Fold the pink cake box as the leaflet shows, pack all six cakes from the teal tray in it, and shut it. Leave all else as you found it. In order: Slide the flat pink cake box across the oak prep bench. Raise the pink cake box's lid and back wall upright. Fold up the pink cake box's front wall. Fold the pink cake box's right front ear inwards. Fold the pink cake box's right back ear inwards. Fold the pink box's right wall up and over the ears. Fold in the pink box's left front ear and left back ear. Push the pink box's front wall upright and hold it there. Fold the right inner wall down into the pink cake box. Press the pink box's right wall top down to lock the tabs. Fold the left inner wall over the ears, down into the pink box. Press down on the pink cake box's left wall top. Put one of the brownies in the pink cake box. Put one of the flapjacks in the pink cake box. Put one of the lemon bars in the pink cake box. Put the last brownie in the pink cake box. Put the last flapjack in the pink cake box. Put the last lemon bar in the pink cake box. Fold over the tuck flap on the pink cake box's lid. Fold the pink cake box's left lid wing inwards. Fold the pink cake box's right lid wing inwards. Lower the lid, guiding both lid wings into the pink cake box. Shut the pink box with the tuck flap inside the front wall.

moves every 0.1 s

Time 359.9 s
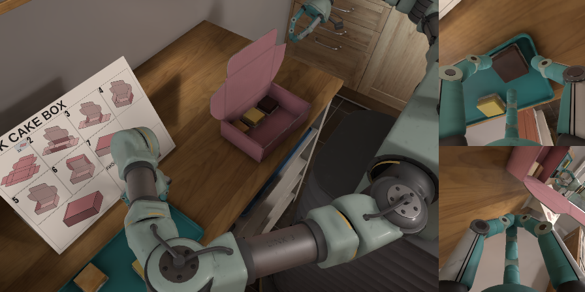C552 R564667496441559445457419460000t500497646i502507647m492504646e661640495 L461692353500600500559500581064t500539647i535480647m465480647e490626288

L501500499
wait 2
L500500501500499500500t500505500i503498500m497498500
L500502502500498500500
L500505502
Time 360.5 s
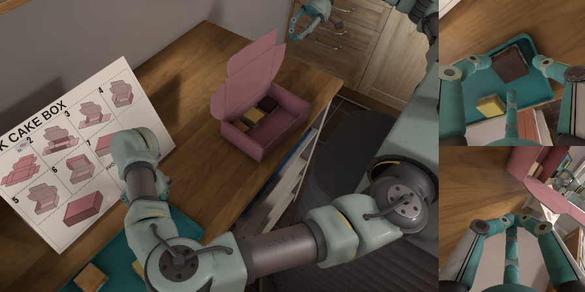C552 R564667496441559445457419460000t500497646i502507647m492504646e661640495 L461693353500600500559500581069t500543647i537479647m464479647e489626288

L500508501500498500500
L501512500
L501513499
L501510499
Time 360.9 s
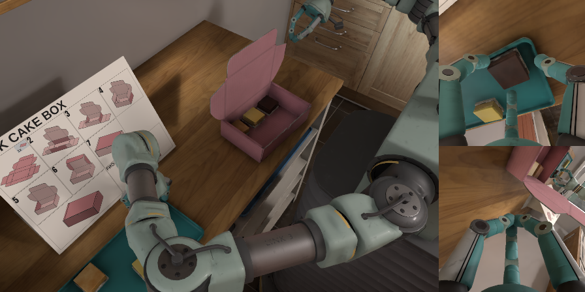C552 R564667496441559445457419460000t500497646i502507647m492504646e661640495 L461696353500600500557500582072t500544647i538478647m462478646e489628289

hold
L501501499
hold
hold
hold
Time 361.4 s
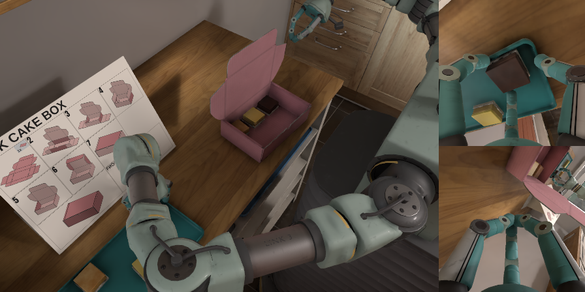C552 R564667496441559445457419460000t500497646i502507647m492504646e661640495 L461698353500600500557500582072t500544647i538478647m462478646e489629289

hold
L501499500
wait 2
Lt500491500i493504500m507504500
Lt500488500i489506500m510506500
Lt500487500i499500500m510506500
Lt500487499i501499499m499500500
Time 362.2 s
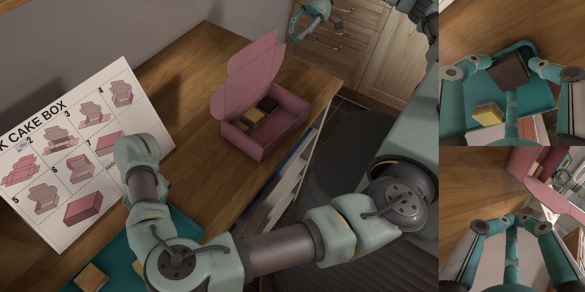C552 R564667496441559445457419460000t500497646i502507647m492504646e661640495 L461698354500600500557500582057t500533647i535480647m470483647e489629289

Lt500487500
Lt500499499i494503499m503502499
Lt500498498i488506498m511506497
Lt500499498i488507498m513507497
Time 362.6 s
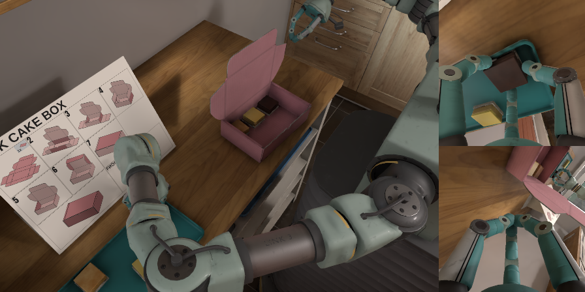C552 R564667496441559445457419460000t500497646i502507647m492504646e661640495 L461698353500600500557500582052t500525646i535480646m469483646e489629289

Lm510505498
hold
hold
L501493499
L502487499i490503498
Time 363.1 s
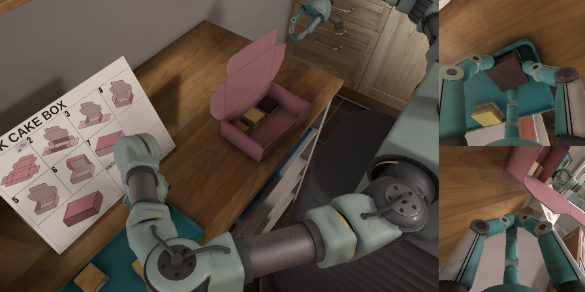C552 R564667496441559445457419460000t500497646i502507647m492504646e661640495 L461698353500600500557500582048t500526646i533483646m471486646e489629289

L503476500500498500500m509502498
L505469501500495500500
L510466504500492500500
L515467507500488500500
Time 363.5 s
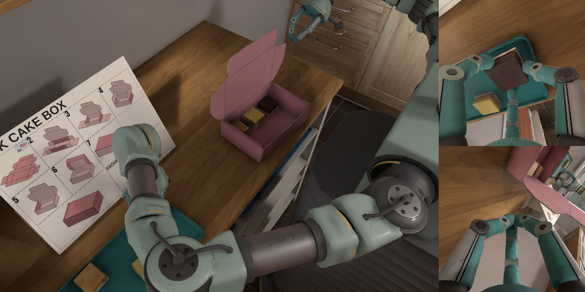C552 R564667496441559445457419460000t500497646i502507647m492504646e661640495 L462690354500600500554500584048t500526646i533483646m471485647e489625289

L521472512500483500500
L526477518500479500500
L532481522500477500500i491502498
L536483525500476500500
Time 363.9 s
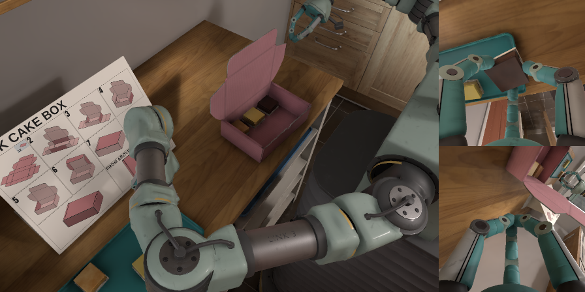C552 R564667496441559445457419460000t500497646i502507647m492504646e661640495 L470682359500600500535500594048t500526646i533483646m471485647e489622291

L538485526500476500500
L539487525500475500500
L537491525500475500500
L535493524500475500500m510502497
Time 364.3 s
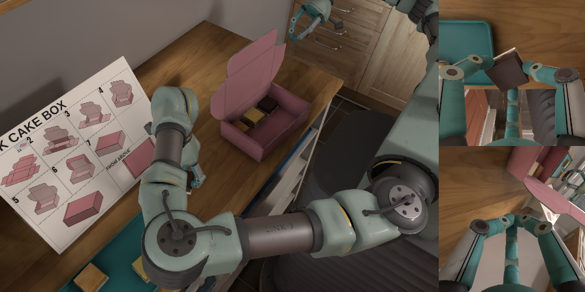C552 R564667496441559445457419460000t500497646i502507647m492504646e661640495 L480678367500600500512500599048t500525646i533482646m471485647e487621297

L533495524500475499500
L533496523500475499500
L533497523500475499500
L534497524500475500500
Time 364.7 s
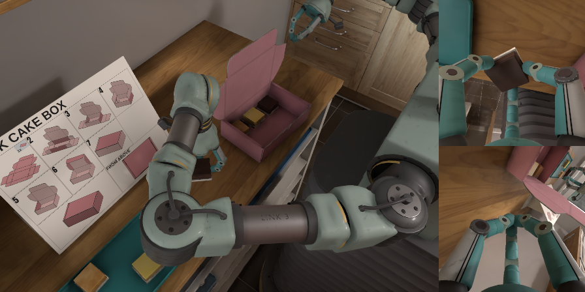C552 R564667496441559445457419460000t500497646i502507647m492504646e661640495 L491677375500600500484500599048t500525646i533482646m471485646e485622306

L535497525501475500500
L535496525501475500500
L535496526501475500500
L534497528500476500500
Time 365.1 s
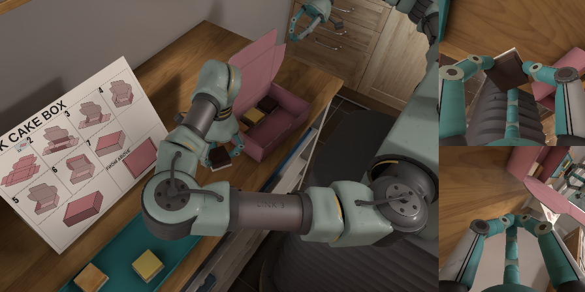C552 R564667496441559445457419460000t500497646i502507647m492504646e661640495 L503676385500600500455500589048t500525646i533482646m471485646e484623317

L534498531500479500500
L535498534500482500500
L538498539500486499500
L541498542500489499500
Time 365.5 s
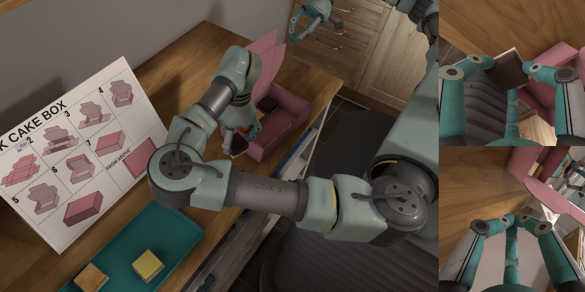C552 R564668496441559445457419460000t500497646i502507647m492504646e661640495 L514676396500600500436500577048t500525646i533482646m471485646e485624332

L544499546500492500500
L545500547501493500500
L543500545501493500500
L540500542501494500500
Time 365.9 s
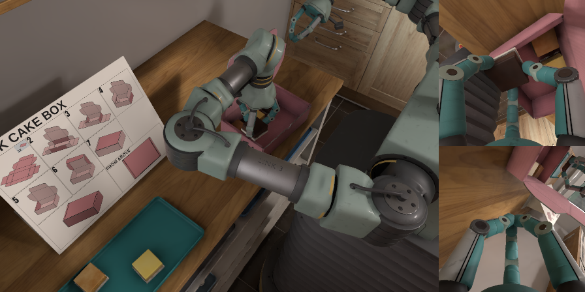C552 R564668496441558445457419460000t500497646i502507647m492504646e661640495 L527676411500600500430500571048t500525646i533482646m471485646e490625352

L538501540
L538502538m510502497
L537505536500499500500
L536509533e527512542
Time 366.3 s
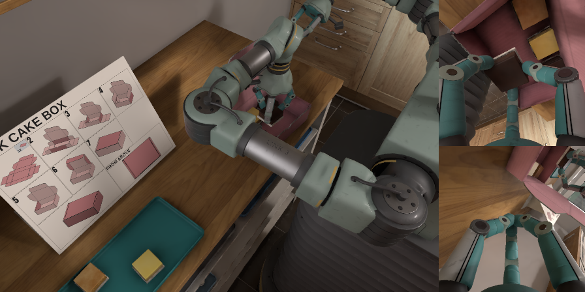C552 R564667496441559445457419460000t500497646i502507647m492504646e661640495 L539677424500600499428500569048t500525646i533482646m471486646e498625368

Re496501501 L530512528t500498500
L524514522
L516517514
L510519508
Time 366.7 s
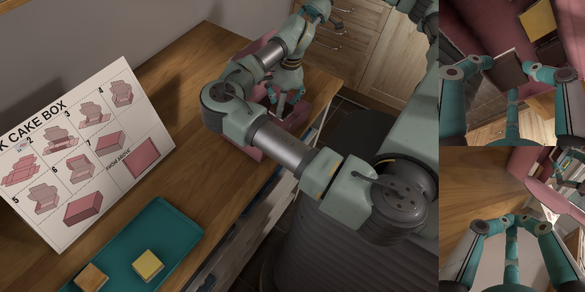C552 R564668496441558445457419460000t500497646i502507647m492504646e661640495 L548682433500600499427501569048t500525646i533482646m471486646e505630378

L506522503
L505524500501500500500
L503519498
hold
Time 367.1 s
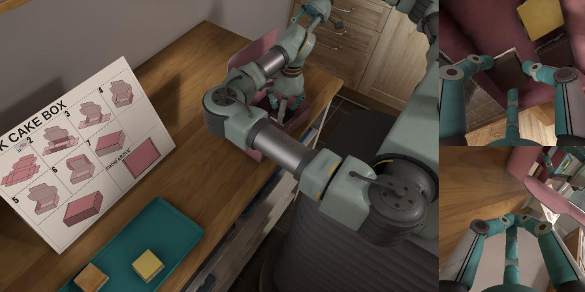C552 R564667496441558445457419460000t500497646i502507647m492504646e661640495 L549689434500600500427500569048t500525646i533482646m471486646e506635379

L501503498
hold
hold
L499505499
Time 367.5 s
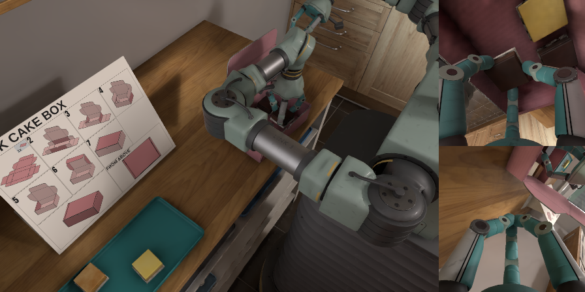C552 R564667496441558445457419460000t500497646i502507647m492504646e661640495 L550690434500600500427500569048t500525646i533482646m471486646e506636379

L498512500m511501498
L498516500
L498516500
L499514500i490502499m511502497
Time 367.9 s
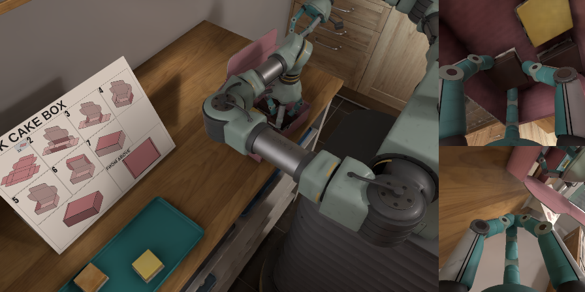C552 R564668496441558445457419460000t500497646i502507647m492504646e661640495 L549695434500600500427500569048t500525646i533482646m471485647e506639379

L500511499
L501506499
Lt500499499
Li490502498
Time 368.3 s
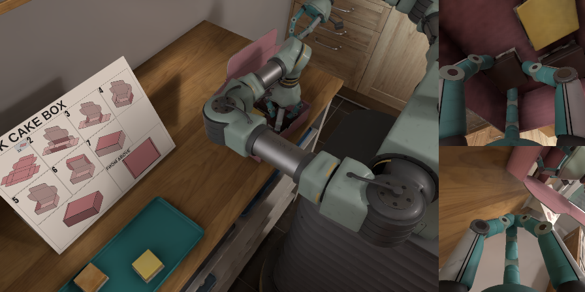C552 R564667496441558445457419460000t500497646i502507647m492504646e661640495 L549698435500600500427500569048t500525646i534482647m472485647e506641379

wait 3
Lm510503497
L500499498
hold
hold
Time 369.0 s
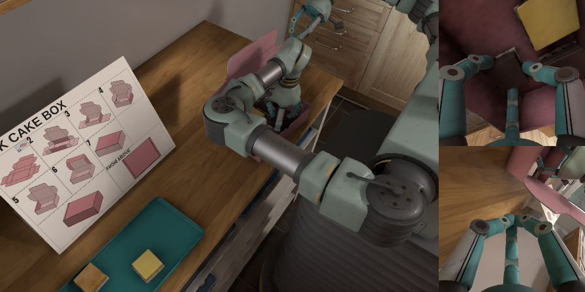C552 R564667496441558445457419460000t500497646i502507647m492504646e661640495 L549698435500600500427500569048t500525646i534482647m472485646e506641379

Lt500502499i503498500m497498500
Li504498500
Lt500502499
Lt500504500i504498500m497498500
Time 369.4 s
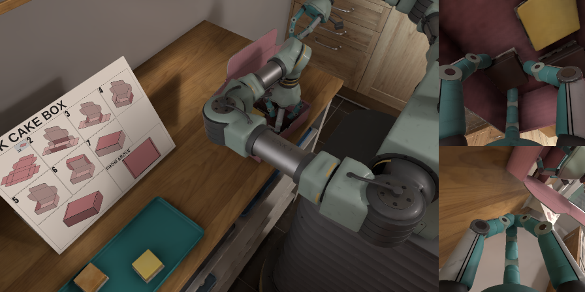C552 R564667496441558445457419460000t500497646i502507647m492504646e661640495 L549698435500600500427500569053t500527645i536481647m469484647e506641379

Lt500506501i501499500m497498500
Li500499500m497497500
Lt500504502m497497500
Lm497497500
Li500499500m497498500
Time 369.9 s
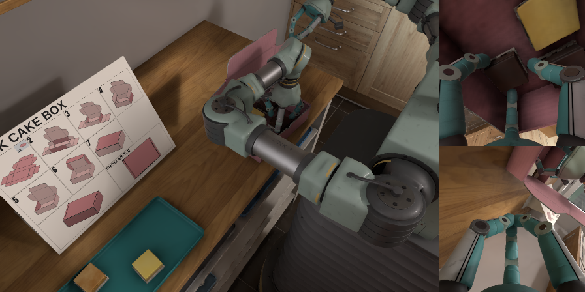C552 R564667496441558445457419460000t500497646i502507647m492504646e661640495 L549698434500600500427500569062t500533646i538479647m466481647e506641379

hold
Lm498499500
Lm499499500
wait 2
L499497497505500495500
L497496496510500490500
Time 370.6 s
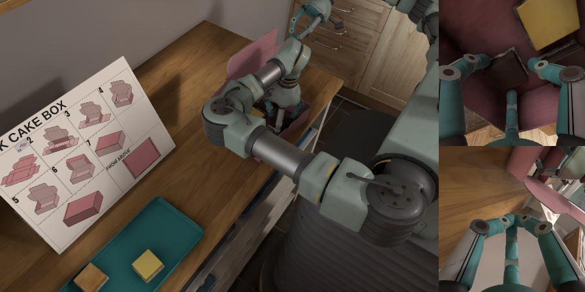C552 R564668497441558445457419460000t500497646i502507647m492504646e661640495 L549698434502600502427500569064t500534647i537478647m463479647e505642378

L496495496515500486500
L495494496516500484500
L494494496517500484500
L493493497517499484500
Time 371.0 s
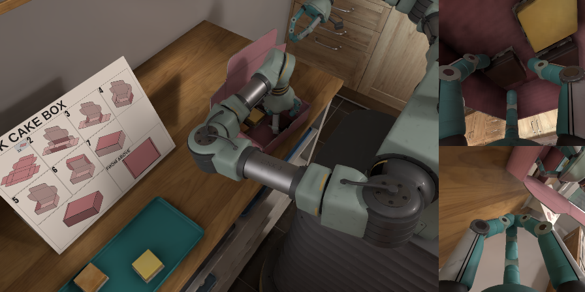C552 R564667496441559445457419460000t500497646i502507647m492504646e661640495 L548697434517597517427500569064t500534647i537478647m463479647e498651367

L491494500516499484500
L489494503515500485500
L490495503514500487500
L493496503512500489500
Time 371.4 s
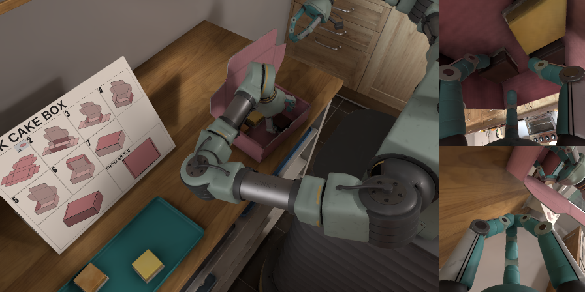C552 R564667496441558445457419460000t500497646i502507647m492504646e661640495 L545695435532589533427501569064t500534647i537478647m463479647e495661355

L499497503510500491500
L503497505508500492500
L507497506508500493500
L507497507507500494500
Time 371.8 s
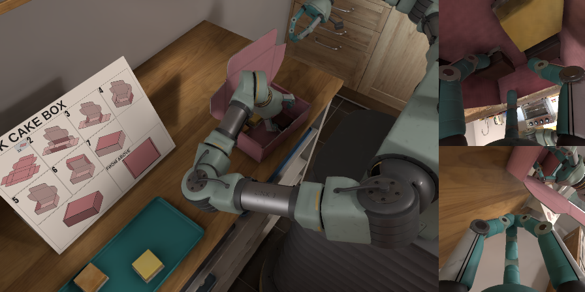C552 R564667496441558445457419460000t500497646i502507647m492504646e661640495 L546694438541580543427500569064t500534647i538478647m463479647e496668351

L507497507506500495500
L508498507505500496500
L508498506504500496500
L509498506504499496500
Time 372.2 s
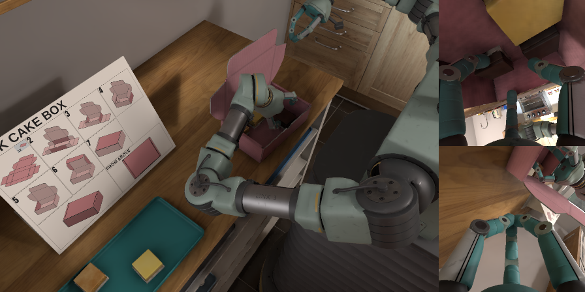C552 R564668496441558445457419460000t500497646i502507647m492504646e661640495 L548693440545576547427500569064t500534647i538478647m463479647e498671351

hold
hold
hold
hold
L498493495497500503500t500508500i499500500
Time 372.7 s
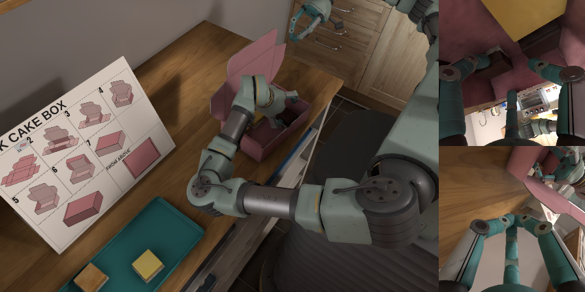C552 R564667496441558445457419460000t500497646i502507647m492504646e661640495 L550693441546574549427500568064t500534647i538478647m463479647e499673351

L495487491494500506500t500510500i501500500m499499500
L492479486490501510500
L491475481486500513500
L489472476484500516500
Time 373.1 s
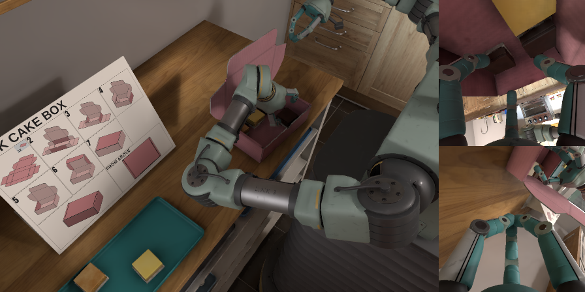C552 R564667496441558445457419460000t500497646i502507647m492504646e661640495 L548690439541580543427500568071t500543647i538478647m462478647e495664354

L487471471483501517500
L482472467483502517500
L478474464484505517500
L471478459485506517500
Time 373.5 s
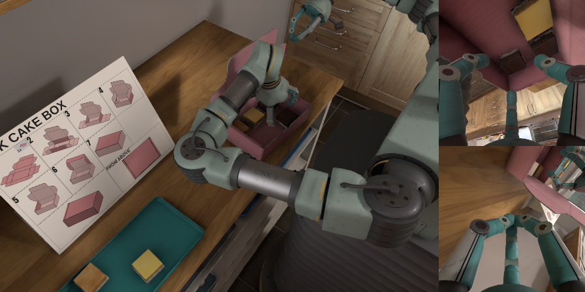C552 R564667496441558445457419460000t500497646i502507647m492504646e661640495 L543681429525593527428500569072t500544647i538478647m462478646e492644357

L467481455486508516500
L462486452488511514500
L459492450490514512500
L457496450493517509500
